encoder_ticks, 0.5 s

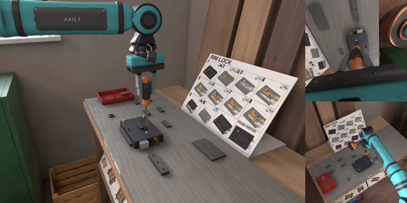R joints 7 6 86 0 88 -101, 715 -80 213, 1 0 -100, -100 -6 -1, 33. Camera 464 -708 478, 37 84 -41, 92 -40 0
2128,2113,3021,2049,3051,903,33

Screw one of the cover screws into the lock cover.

2129,2120,3013,2050,3059,228,23
